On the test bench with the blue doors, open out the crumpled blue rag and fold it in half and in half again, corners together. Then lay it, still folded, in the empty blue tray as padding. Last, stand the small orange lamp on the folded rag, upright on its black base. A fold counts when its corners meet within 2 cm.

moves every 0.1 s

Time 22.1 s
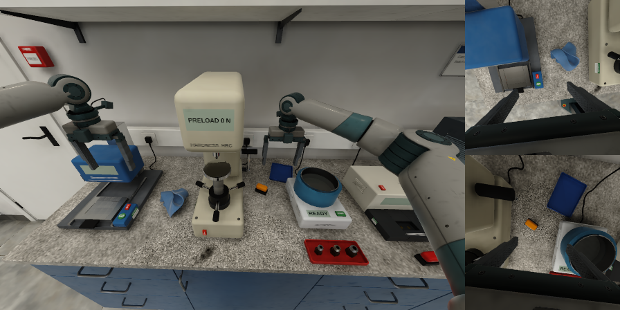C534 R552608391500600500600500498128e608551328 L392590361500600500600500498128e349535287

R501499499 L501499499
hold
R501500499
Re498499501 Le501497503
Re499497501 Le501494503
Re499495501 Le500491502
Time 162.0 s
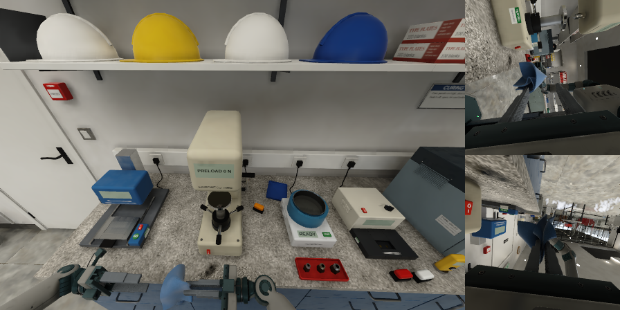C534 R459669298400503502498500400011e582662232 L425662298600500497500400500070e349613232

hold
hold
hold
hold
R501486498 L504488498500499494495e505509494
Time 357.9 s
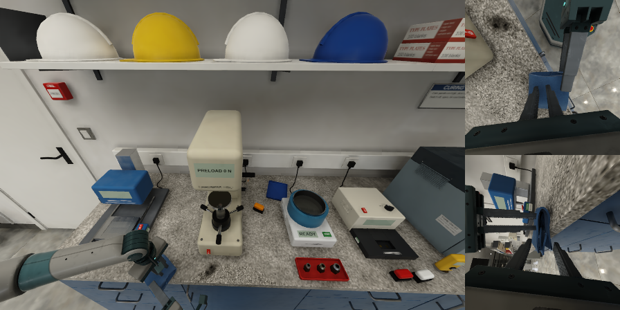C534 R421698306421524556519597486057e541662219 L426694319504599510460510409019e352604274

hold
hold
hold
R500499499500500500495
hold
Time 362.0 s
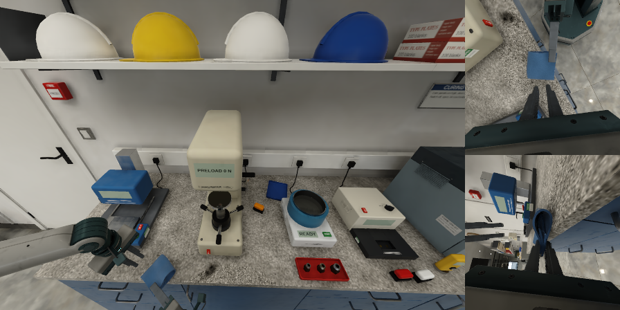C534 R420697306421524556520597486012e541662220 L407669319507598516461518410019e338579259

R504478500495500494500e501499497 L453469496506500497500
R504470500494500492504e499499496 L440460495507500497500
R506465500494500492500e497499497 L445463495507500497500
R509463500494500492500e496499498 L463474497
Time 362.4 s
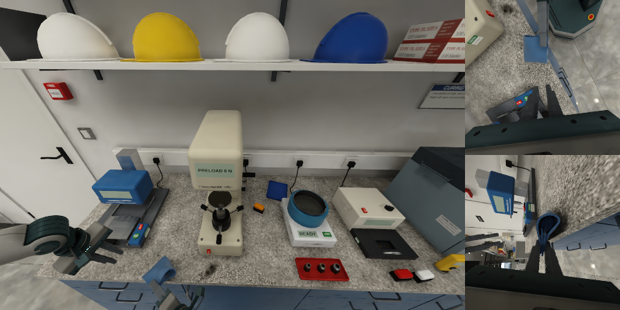C534 R422689307423534554528594480011e542662219 L391659318510597523461525411019e334561246

R513462501494500491500e495499498 L482486499
R517461500494500491500e496499501
R520460500494500491500e501501511
R523460499494500490500e501502517
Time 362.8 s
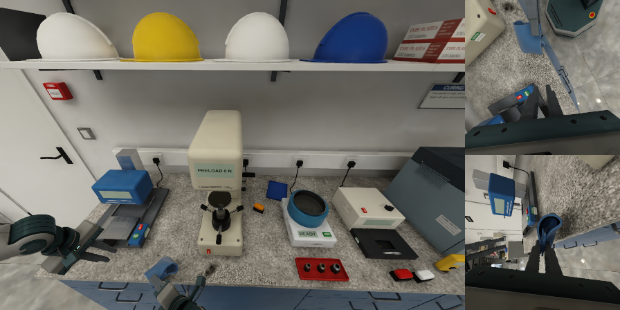C534 R427677307427545551537589474011e541662219 L387657318511596524462526411019e334555241

R525460498493500490500e498502519
R525460498493500490500e496502526
R522465498494500491500e497502530
R515476499e499501525
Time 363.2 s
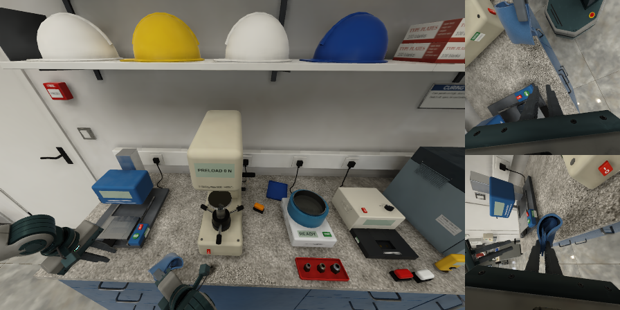C534 R434665306432556548545583468011e542662226 L387657318511596524462526411019e334555241

Re499500516
hold
hold
hold
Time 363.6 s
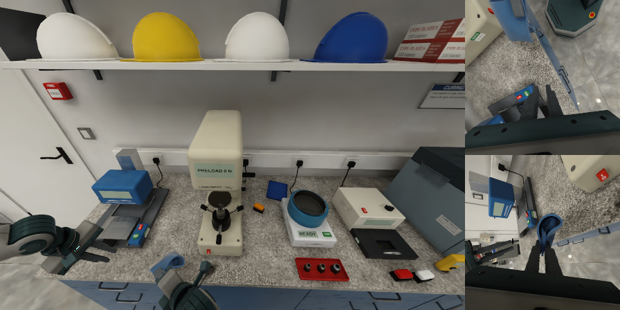C534 R435663306433557547547582467011e542663230 L387657318511596524462526411019e334555241

hold
R505499499
R525501498
R549502496e543505493
R568503494501500501500e563505490
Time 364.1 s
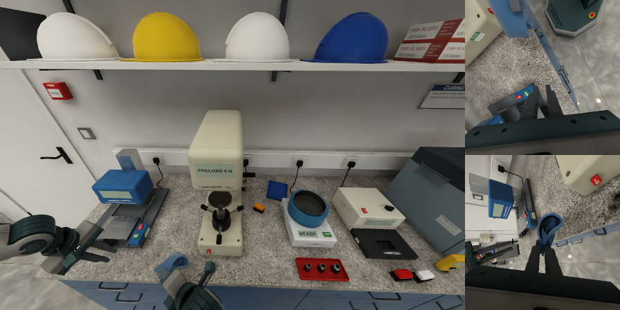C534 R441664306433557547547582467011e547663229 L388657318511596524462526411019e334555241

R577502493e575503489
R579502493501500502500e580498489
R579502494e583493489
R579503497501501501500e585487491
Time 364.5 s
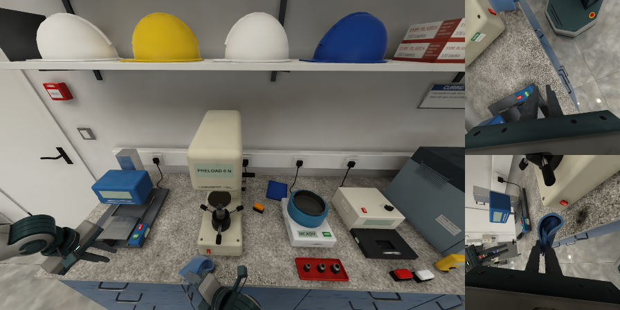C534 R464665304432556548545583468011e571663225 L387657318511596524462526411019e333555241

R579502501
R579502505501501501500 L501499499
R579502509501501501500
R579501513501502501500
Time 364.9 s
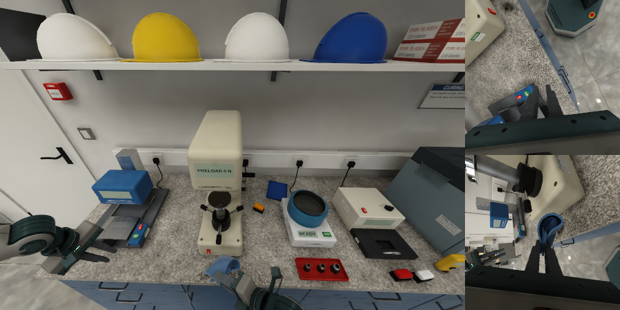C534 R489666306432555549544584468011e599657224 L387657318511596524462526411019e333555241

R579501516501503501500e582459501
R577499523500505500500e572458504
R574497531500508499500e559462508
R568494543498513497500
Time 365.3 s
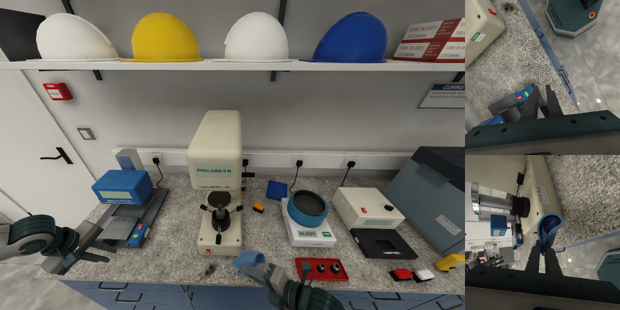C534 R510666311433554551542584466011e622644225 L387657318511596524462526411019e333555241

R562492552496517495500
R554489560495520494500
R547488564494522494500
R538486563494525495500
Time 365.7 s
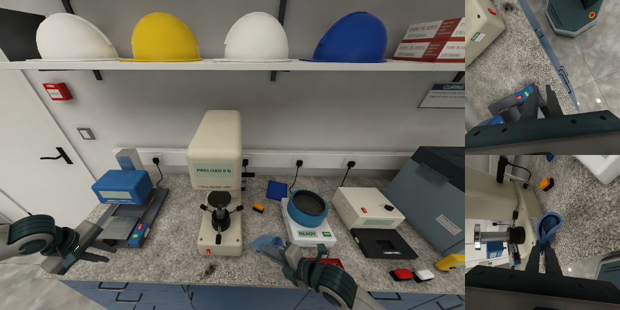C534 R529664327445559559540581456011e625642232 L387657318511596524462526411019e333555241

R530485560494527496500e459526543
R522484557494528496500
R517483557494528497500
R514484557494528497500
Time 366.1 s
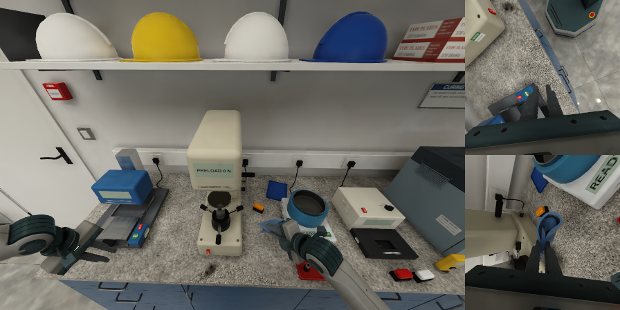C534 R539659349468566568527575440011e612650246 L387657318511596524462526411019e333555241

R513485558494528497500e439514564
R513487561495527498500e443506565
R514489566496526499500e448499565
R515492571497525499500e452493563
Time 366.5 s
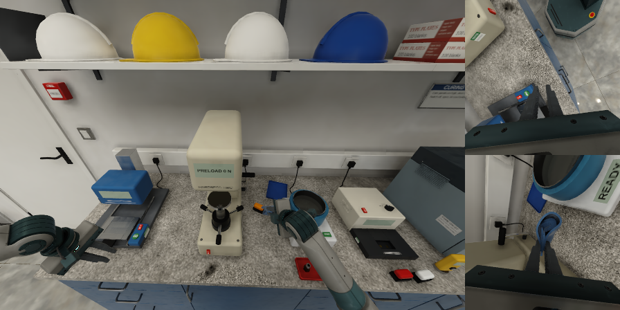C534 R542656366488570570512571431011e595653265 L387657317511596524462526411019e333555240

R516495574498524500500e455488561
R518499575499523500500e458484557
R520503574500522500500e462481553
R521507569500517500500e472480546
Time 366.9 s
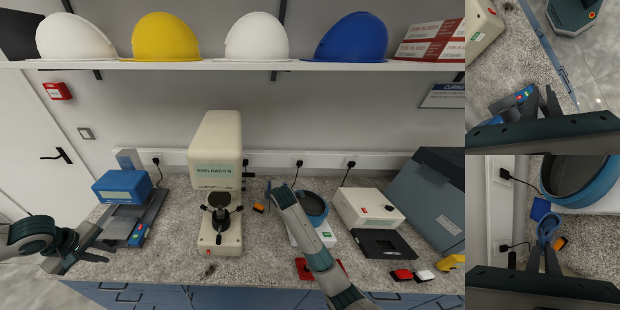C534 R548655392508572569492569428011e581649283 L387657317511597524462526411019e333555240

R522510563500512500500e482480539
R523513556501507500500e491480533
R524516553501505500500e495480529
R525518551501504500500
